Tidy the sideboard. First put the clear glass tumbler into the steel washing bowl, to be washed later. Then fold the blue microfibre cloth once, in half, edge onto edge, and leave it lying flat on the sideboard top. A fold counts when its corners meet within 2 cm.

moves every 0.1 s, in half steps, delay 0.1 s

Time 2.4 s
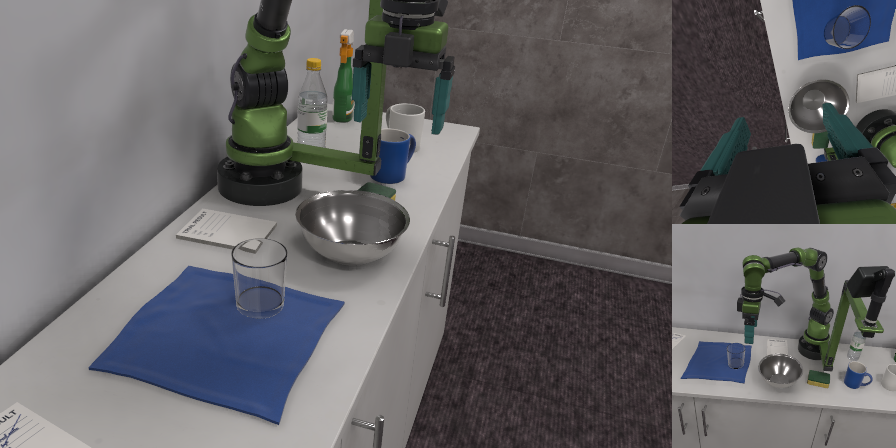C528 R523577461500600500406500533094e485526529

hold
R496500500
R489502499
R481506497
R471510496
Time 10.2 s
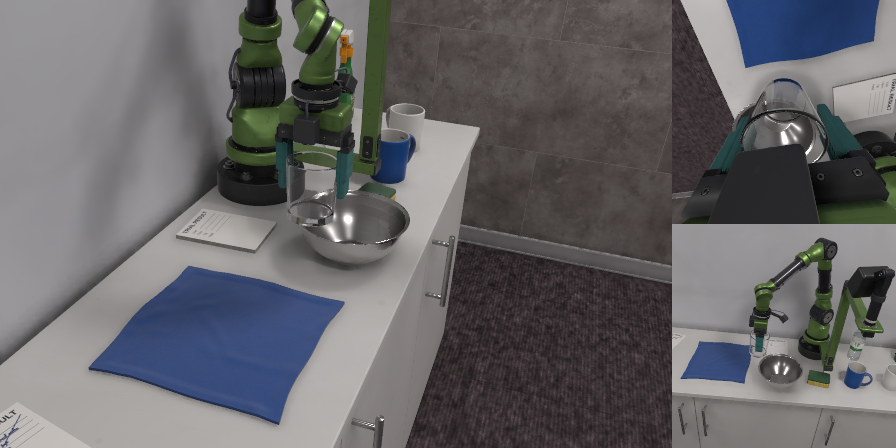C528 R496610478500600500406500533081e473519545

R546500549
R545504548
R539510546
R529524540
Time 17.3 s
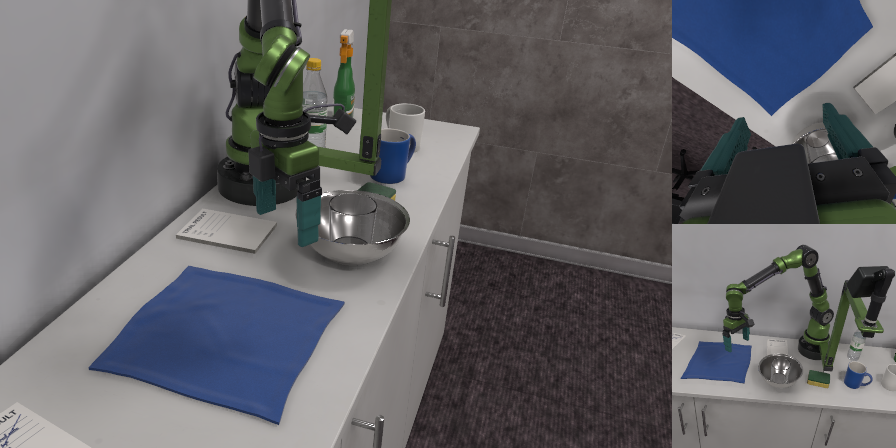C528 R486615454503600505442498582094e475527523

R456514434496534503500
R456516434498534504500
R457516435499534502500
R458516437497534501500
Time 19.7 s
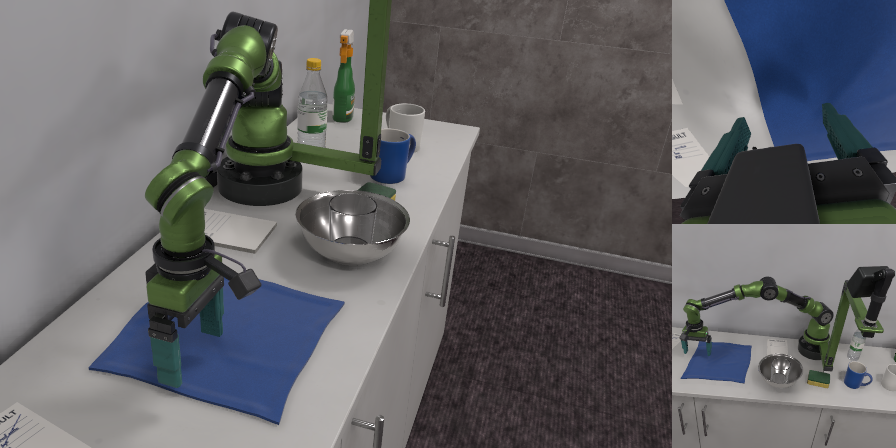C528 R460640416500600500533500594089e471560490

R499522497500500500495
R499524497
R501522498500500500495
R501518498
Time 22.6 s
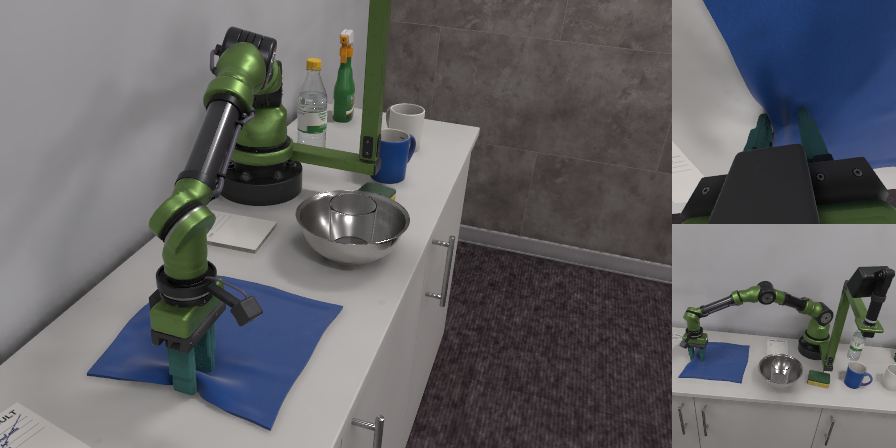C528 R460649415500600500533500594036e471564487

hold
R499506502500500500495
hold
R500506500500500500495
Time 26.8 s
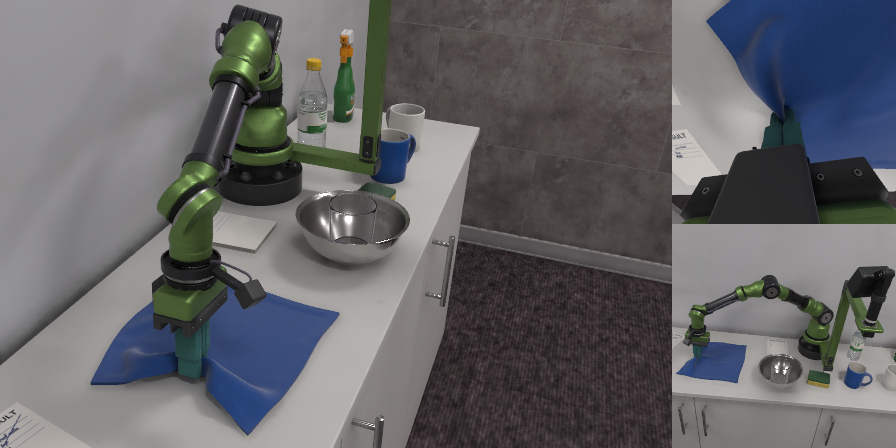C528 R460645416497599490533510594006e472557491

R504470514481500506500
R505470516478500507500
R506470519477500509500
R507472522477500509500
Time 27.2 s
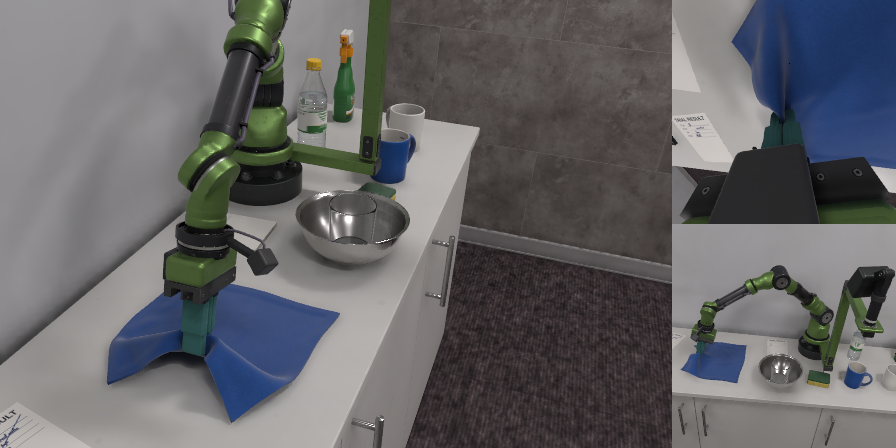C528 R461638419491596475532526591006e476546499

R505476525477500509500
R507478529477500509500
R509480530477500509500
R510484528478500507500
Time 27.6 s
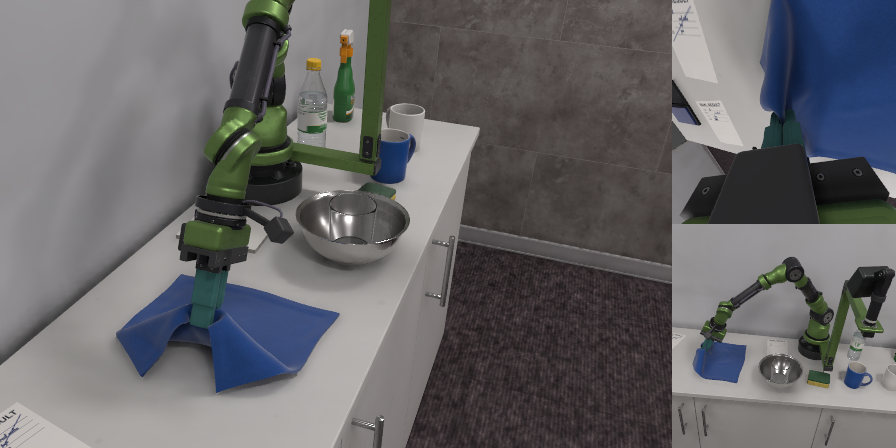C528 R463633425485590459529544585005e481537509

R510488528481500506500
R508492527481500506500
R507494526483500507500
R508498524486500506500
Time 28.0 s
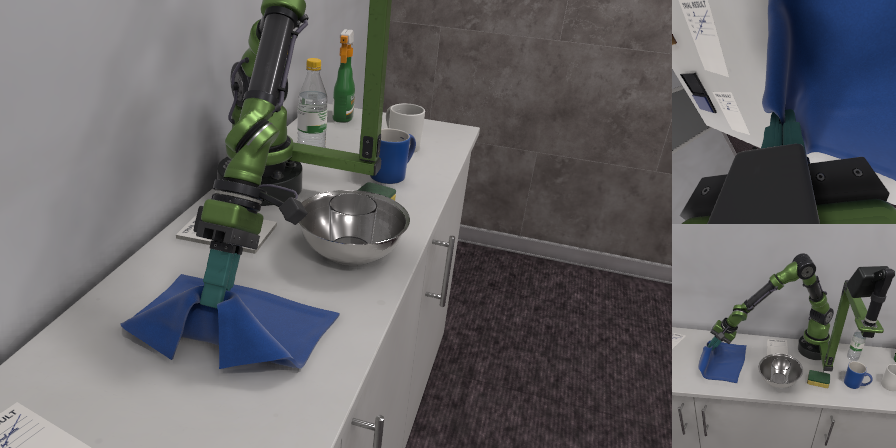C528 R464631430482583447527556578005e486532518

R507500517488500505500
R503500511492500503500
R503500508495500502500
hold
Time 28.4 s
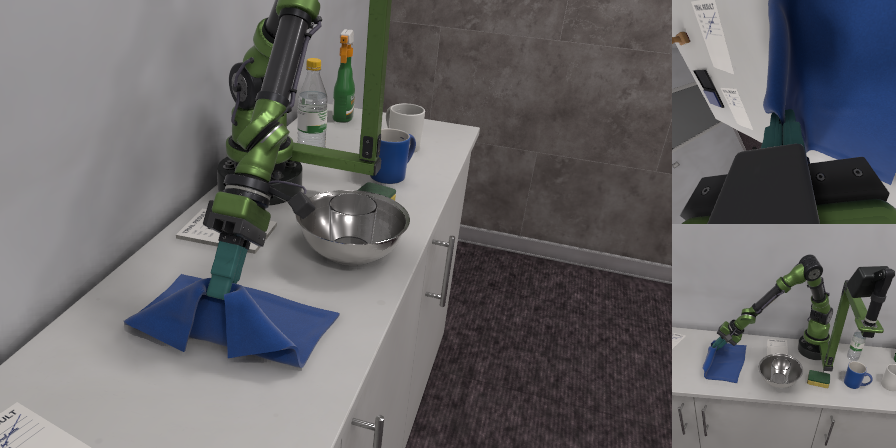C528 R466630434479577440525564573005e492531522

hold
hold
hold
hold
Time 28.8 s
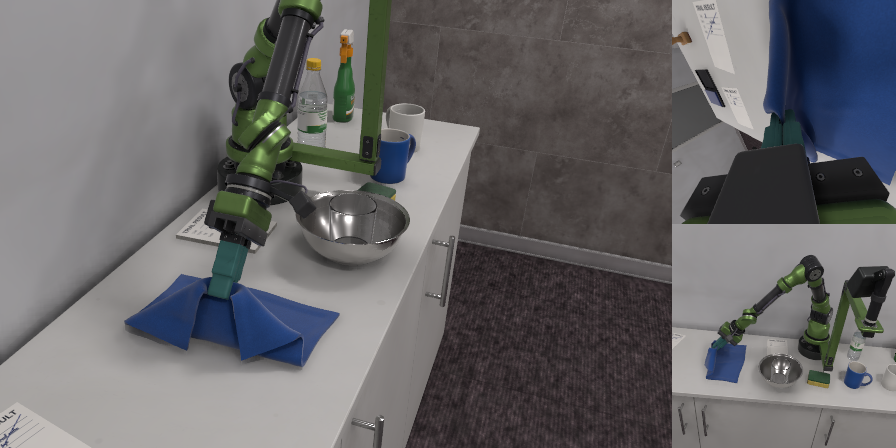C528 R466630435479576439525565572005e493531523

hold
hold
hold
hold
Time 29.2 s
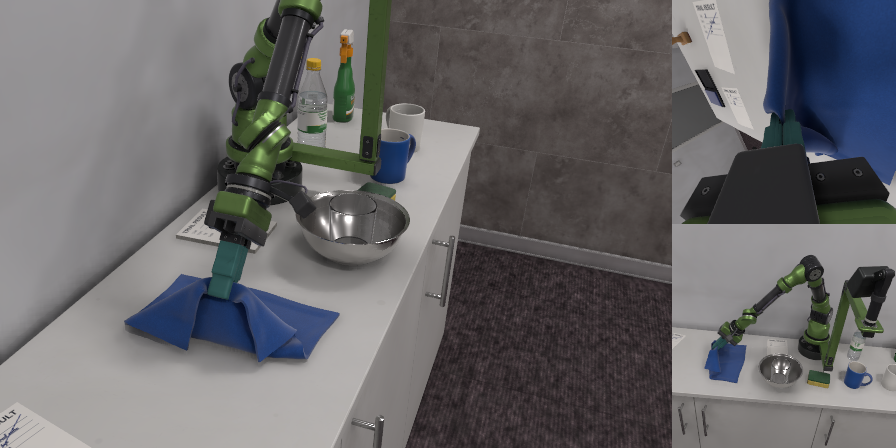C528 R466630435479576439525564572005e493531523

hold
R500500504495500502500
R503498506492500503500
R508500506491498500500e503498506
R505500507490500502500e485492503
R500500509491502504500e481492501
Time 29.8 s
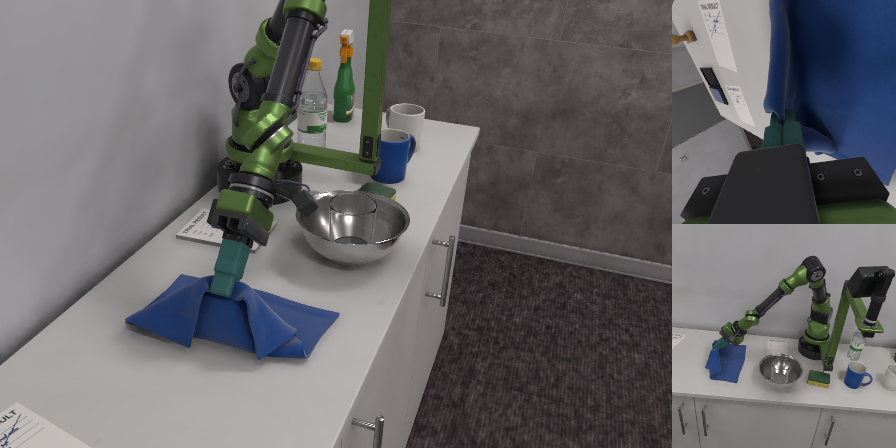C528 R467630436479573436524568569005e494531524

R498502512493502505500e486494502
R501502512493500505500e490496502
R505506516486500504500e491498500
R508512524481500506500e490500493
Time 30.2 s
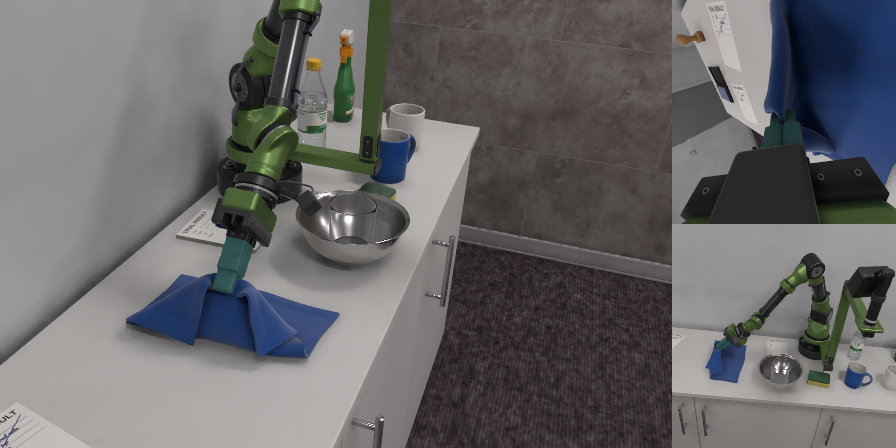C528 R467631438476569431522573565005e491530524

R509518530478500507500e494506486
R508522531481500506500e500512478
R507528526489500503500e508516477
R505532521495500502500e513520475
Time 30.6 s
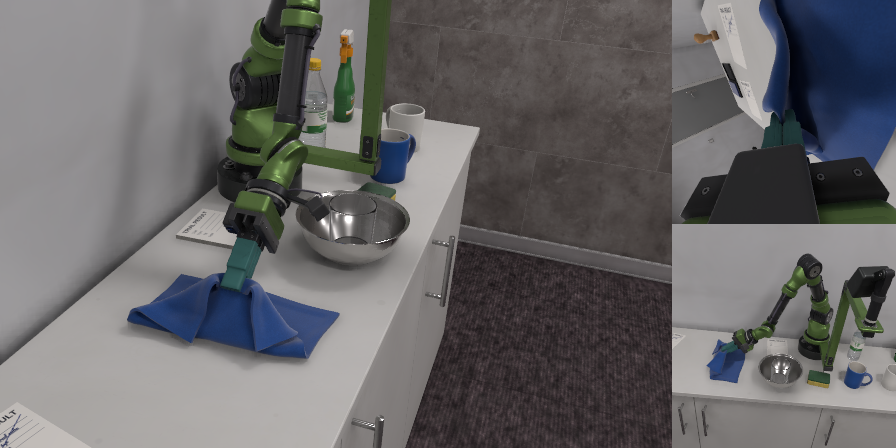C528 R469634444473557422518582554005e490531521

R505532516500500500500
R503530511
R503524506503500499500
R502516505
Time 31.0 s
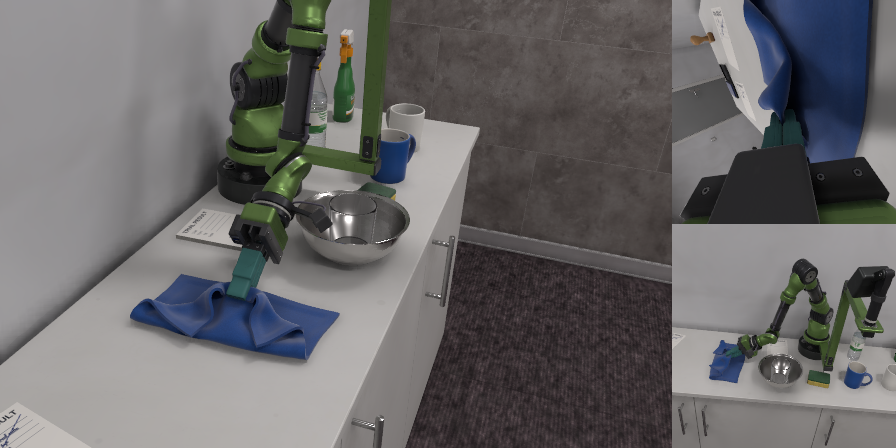C528 R470641448473556422518583553005e493535516

R501508503
hold
hold
R500498500500500500535
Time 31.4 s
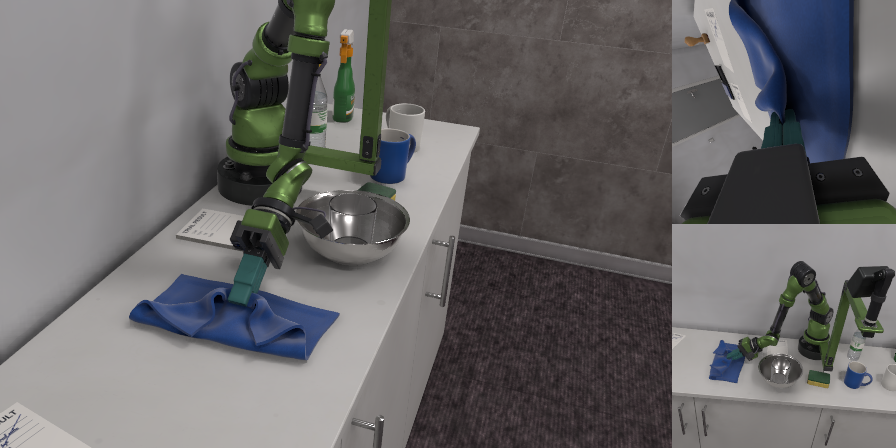C528 R470643449473557422519582554005e493536515

R502498501
R502496501
R501494503
R501494503
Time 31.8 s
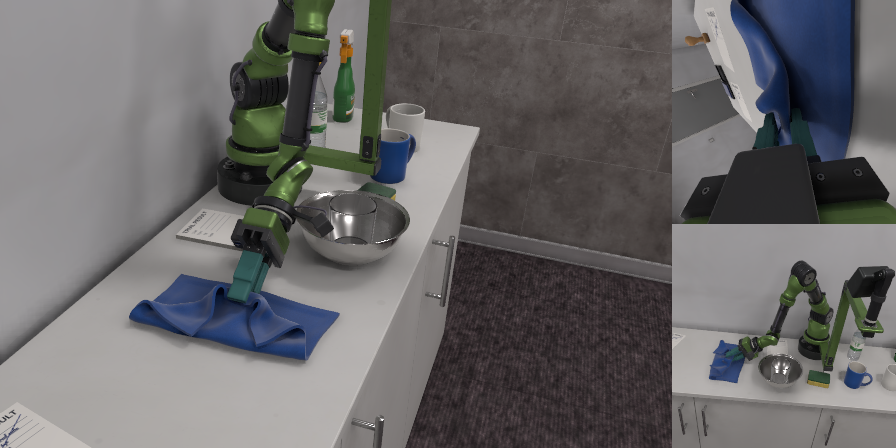C528 R470643449473557422519582554027e493536515

R501494503
R499494502
R499494502
R500496500
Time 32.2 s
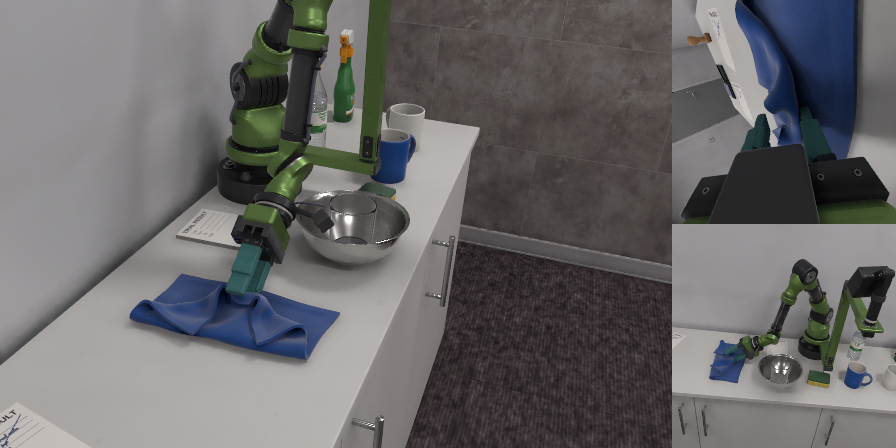C528 R470641449473557422519582554040e493535517

R500498500
hold
hold
R501496503
R503492508e489490508
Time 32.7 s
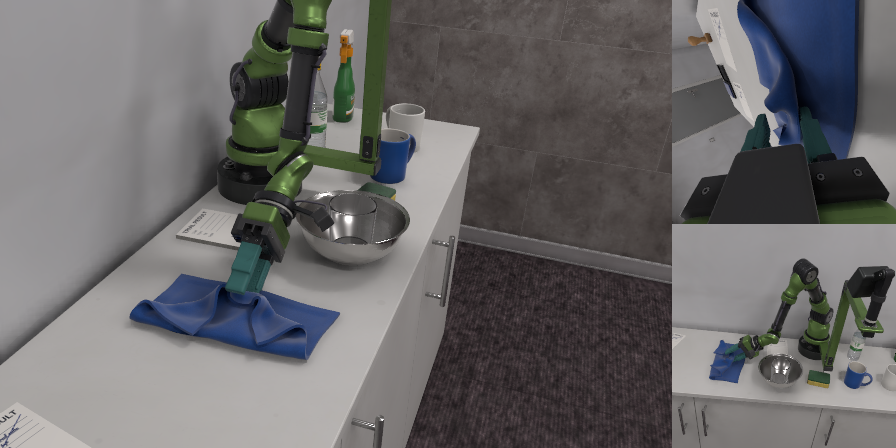C528 R470641449473557422519582554040e492534517

R504490514503500499500e484486514
R504488518e483482520
R506480519507500499500
R504474518513500498500
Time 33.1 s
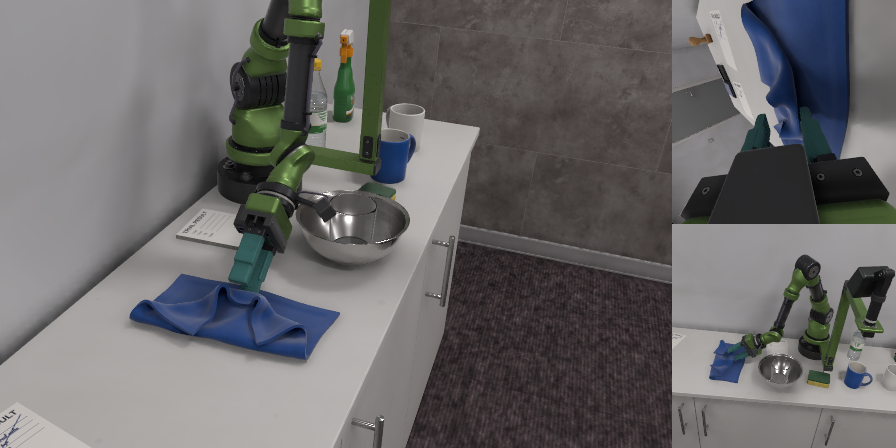C528 R471639452473558423519581555040e490531520

R504472514516500495500
R503470508520500492500
R504472505522500493500e466476543
R506476501519500494500e470482532
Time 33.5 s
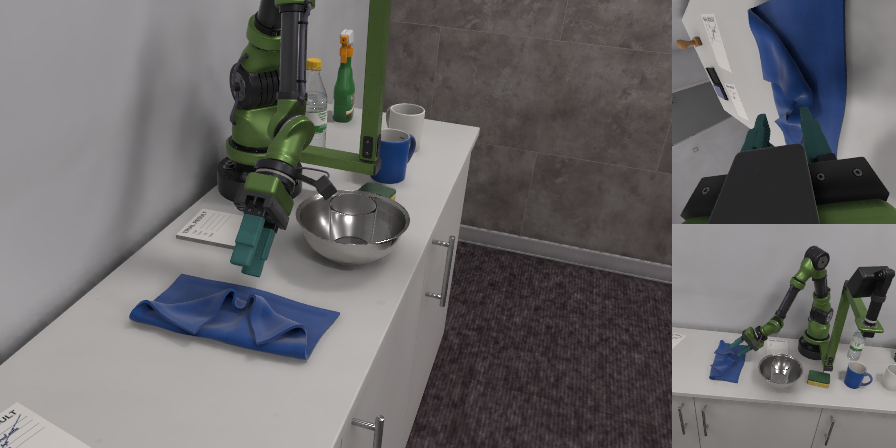C528 R472632455476569432523572565040e484525531

R503484499514500494500e483490520
R503488499509500496500e489494512
hold
R500498500502498501500
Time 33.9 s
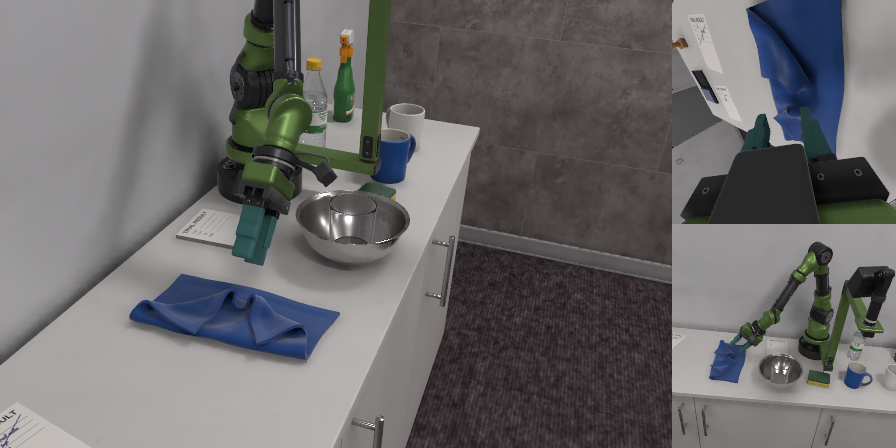C528 R473628455479576439526565572040e479522536

hold
hold
R498502499504496500467
R496502495509492500500
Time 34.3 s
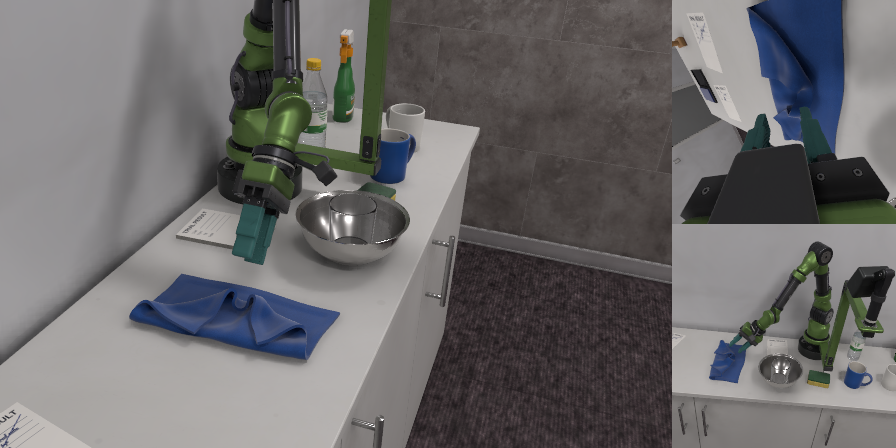C528 R473628456479577439524564573040e479522536

R494500490513490500500
R494500486515488501500
R492500480515486501500
R490500477515484501500
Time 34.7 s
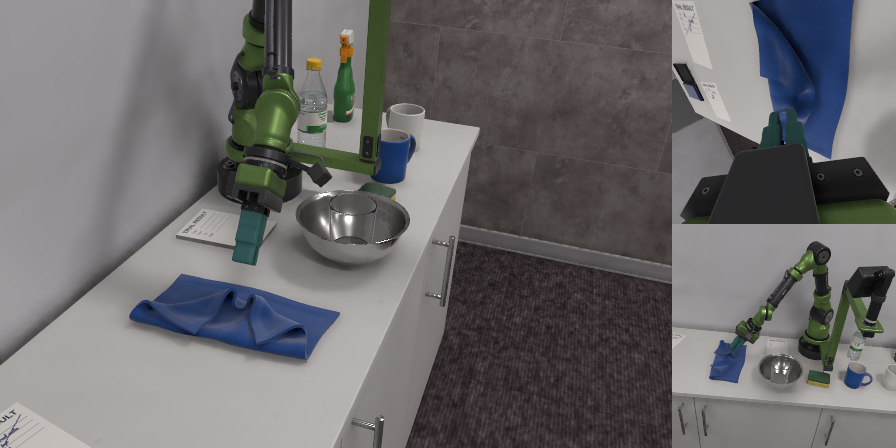C528 R472629453483582446518557580005e478522535

R484500474518484500500
R484498471521482500500
R484500467521480500500
R483504464521480500500e443522459
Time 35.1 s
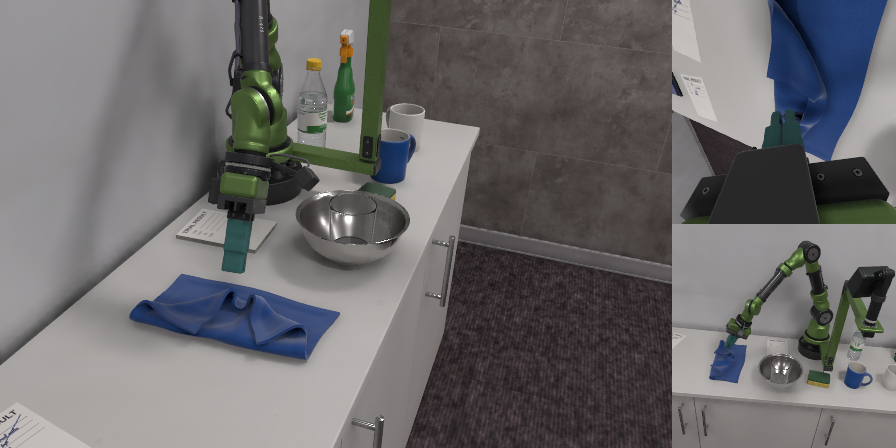C528 R469628448489588455509546588005e468523529

R482506466521482500500e437528456
R479508466521482500500e440532455
R477512466521480500500e443538454
R478514464521480500500e446546452
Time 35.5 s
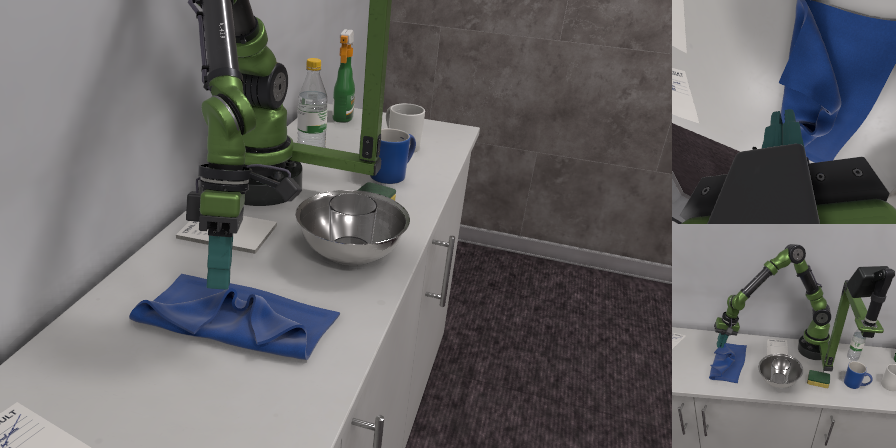C528 R464630439495595470494529595005e455529520

R481520467520482501500e454550451
R484526471518484500500e460554452
R485530476518484500500e462558455
R486534479518484500500e468560458
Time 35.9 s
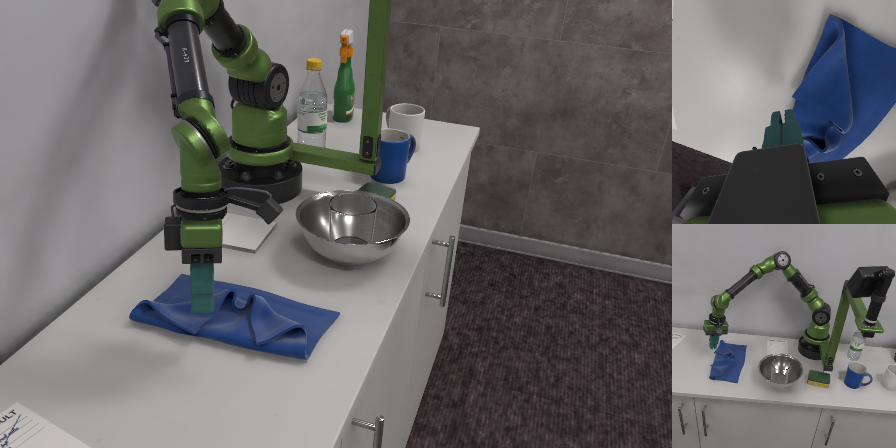C528 R460635432499599485481515597005e445540509

R490534485515486501500e474556464
R494534495513488500500e479550471
R498530499512490499500e484540478
R500524500509492500500e490532484
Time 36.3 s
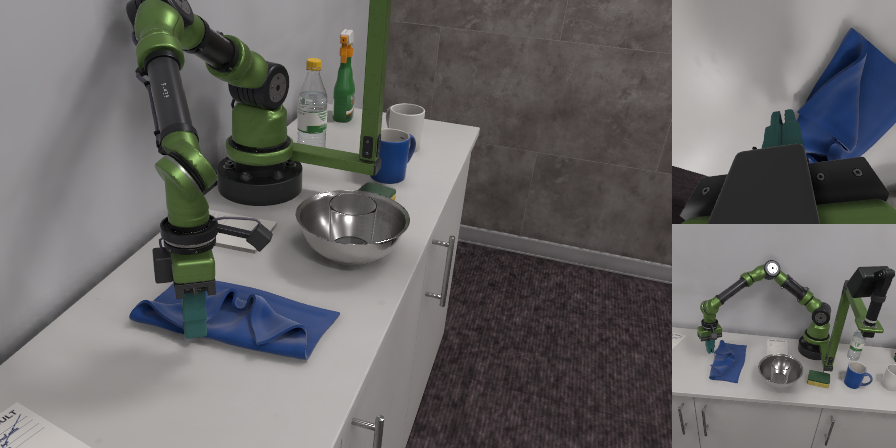C528 R458641430500600495472504596005e438553501

R500516500504494500500e492522489
R501510498e491514495
R500506500e495508497
hold
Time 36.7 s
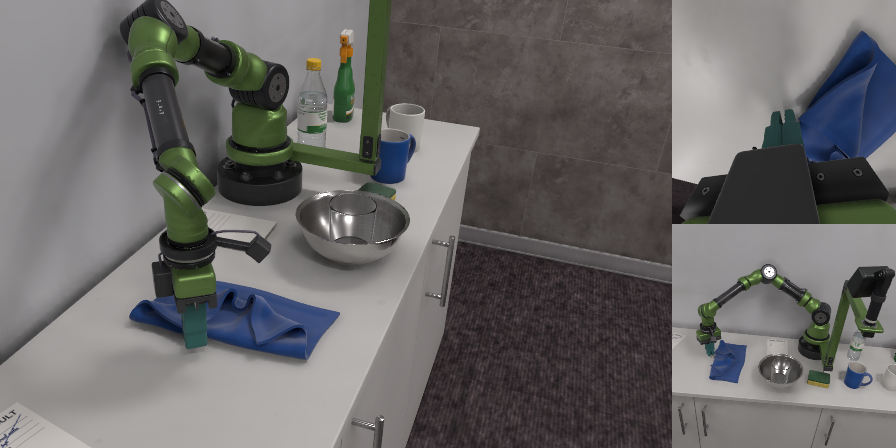C528 R458645430500600500467500595005e436558498

hold
R504500497500508500500
R506498497500516500500e500506496
R508498493500520500500e496512495
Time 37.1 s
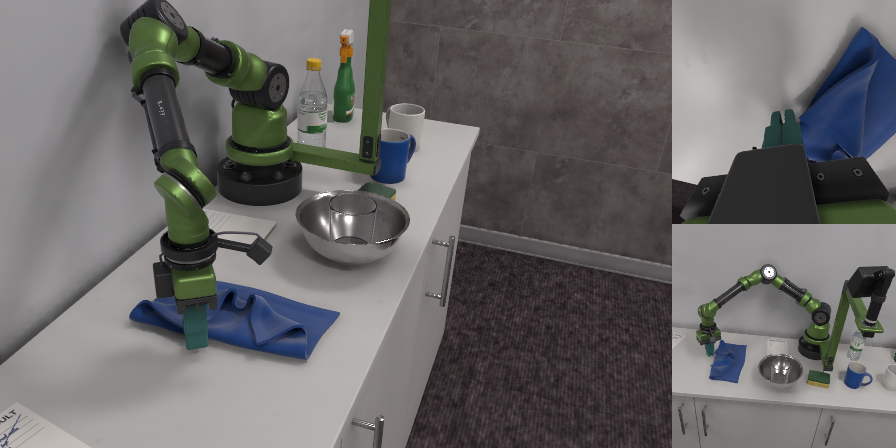C528 R459645429500600500471500596005e436558498

R507498490500524500500e497514494
R512496490500528500500e502512492
R518496491500530500500e502512492
R521498491500530500500e505514491
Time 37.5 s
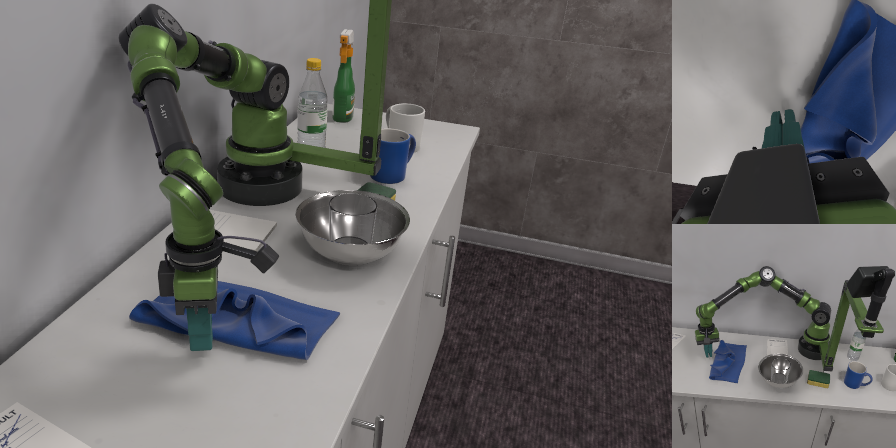C528 R460645428500600500488500599005e436561497

R521500491500532500500e507512490
R521500491500534500500e507514490
R523500490500534500500e507514490
R524500492500534500500e509512491
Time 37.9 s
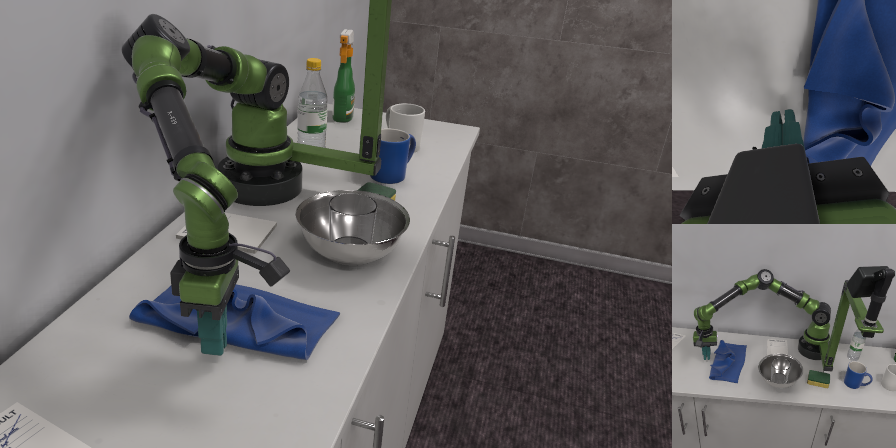C528 R466644425500600500516500599005e437564494

R522500493500534500500e513506493
R523500494500534500500e513504493
R522500496500532500500e508506493
R521498500500530500500e509502496
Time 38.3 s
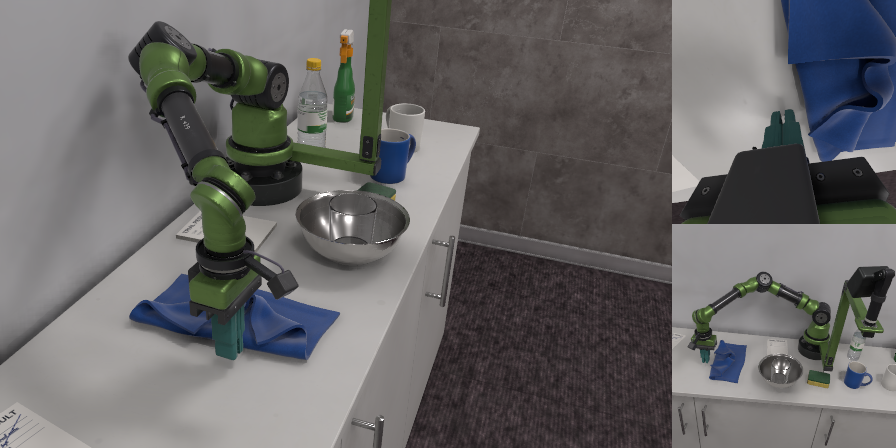C528 R470645424500600500538500593005e440566492

R520496501500530500500e510494498
R517498502500528500500e507498499
R512500502500524500500e501504498
R508502502500522500500e498504499
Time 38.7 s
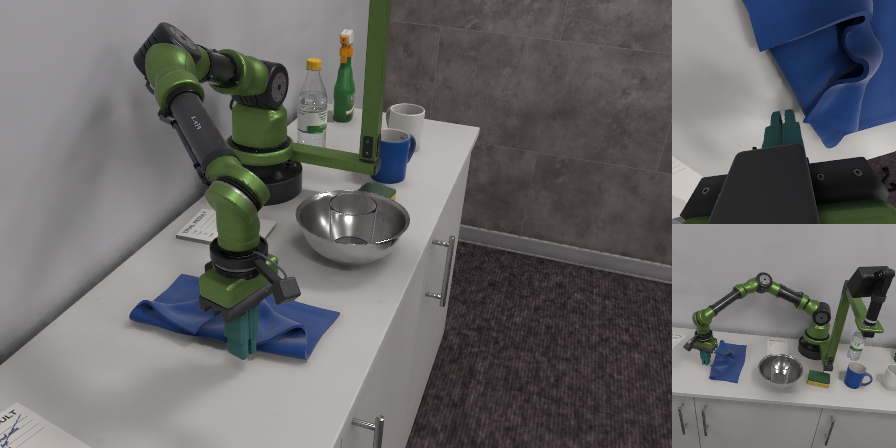C528 R474644424500600500558500582005e442566492

R504502502500518500500
R502502501500510500500
hold
hold
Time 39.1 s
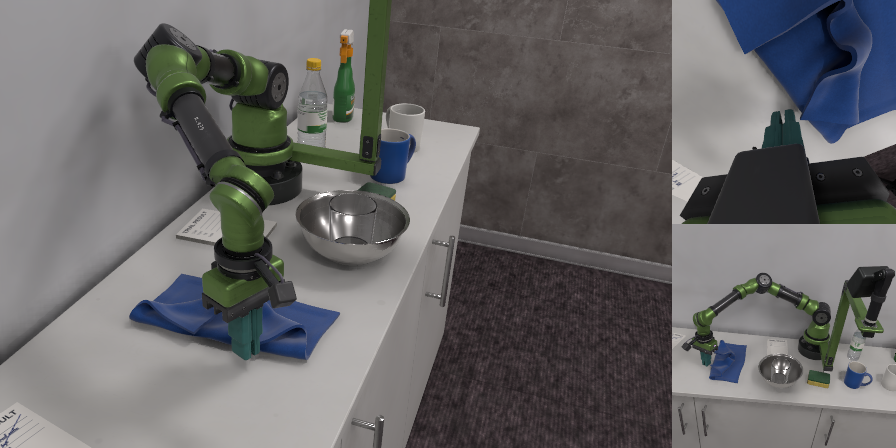C528 R476644424500600500568500573005e442566491

hold
R502502501
R505504503
R508504506
R511502510
R510502512
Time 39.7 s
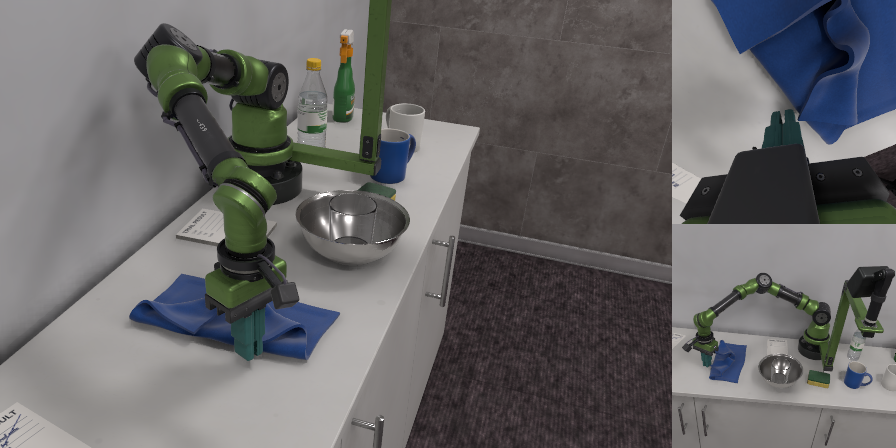C528 R477645425500600500568500573005e442566491

R511500513
R515498515
R517500516
R518502518
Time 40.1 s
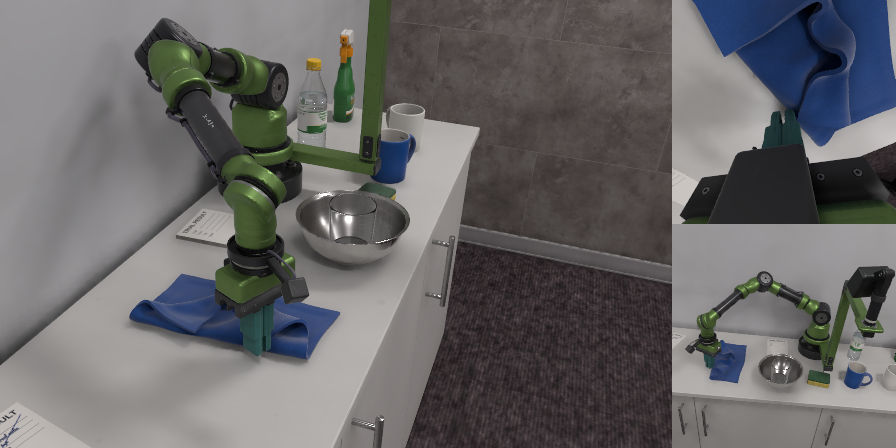C528 R479645428500600500568500573005e442564492

R519500519
R519498519
R518500521
R520500522
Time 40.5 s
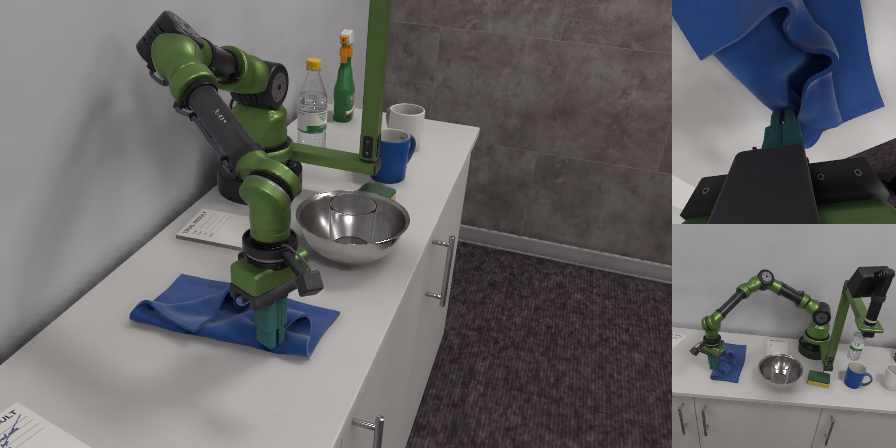C528 R484645432500600500568500573005e443562493

R522500523
R522502523
R522502523
R520502522
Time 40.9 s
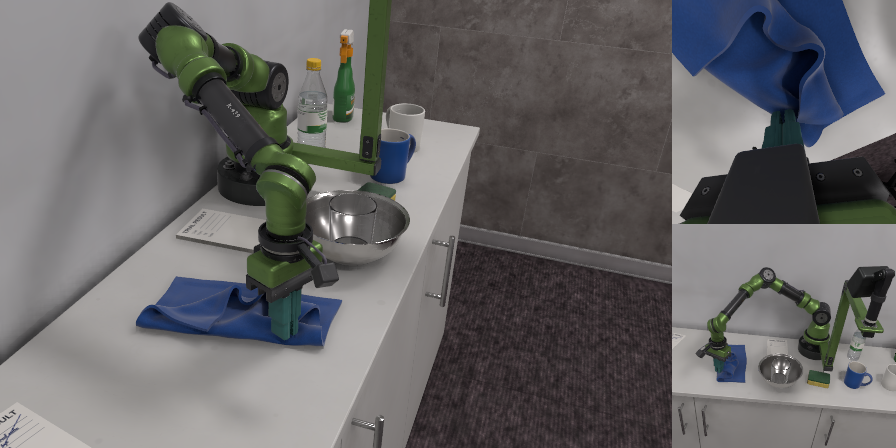C528 R488645437500600500568500573005e444559494

R520502522
R520502522
R518502521
R518502518
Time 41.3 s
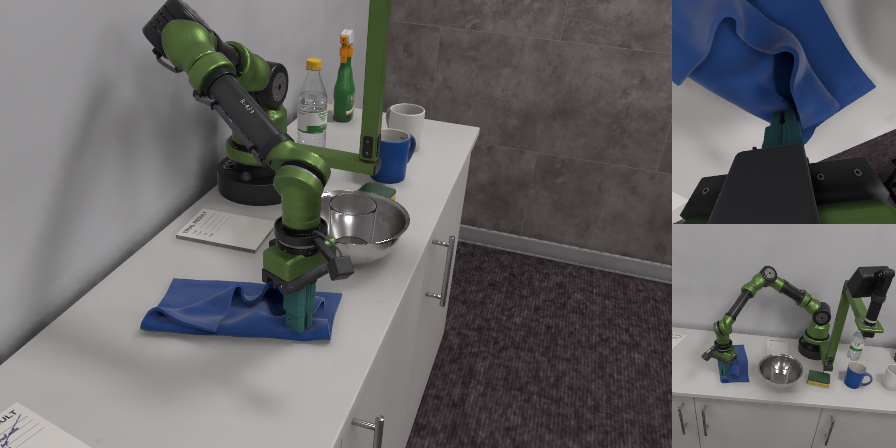C528 R493646442500600500568500573005e445557495

R518502516
R517502516
R515502515
R513502514
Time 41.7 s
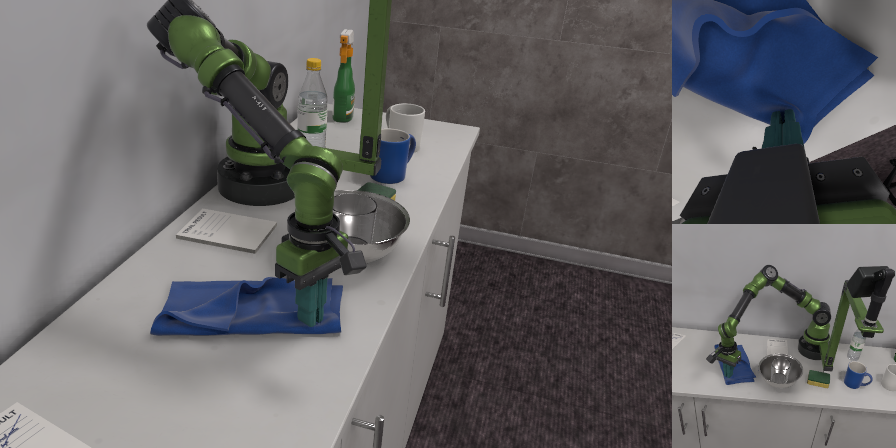C528 R497646446500600500568500573005e447556495

R511500510
R508498506
R506498505
hold
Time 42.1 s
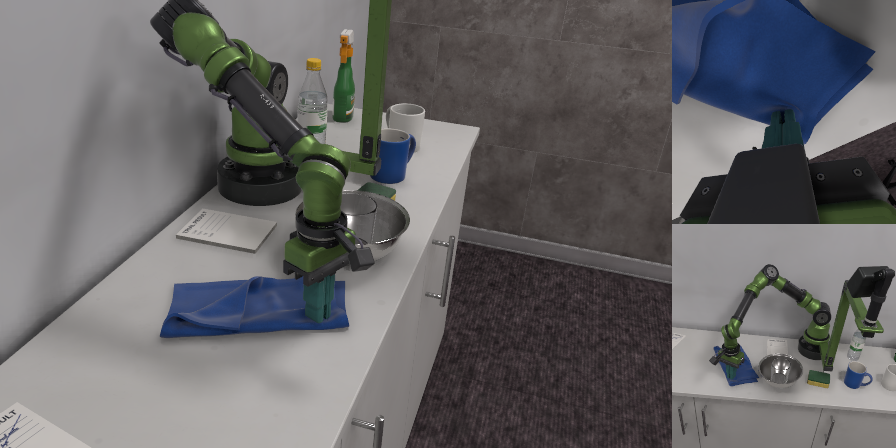C528 R499646448500600500568500573005e448555495

R502500501
hold
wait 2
R499500497
R500500496
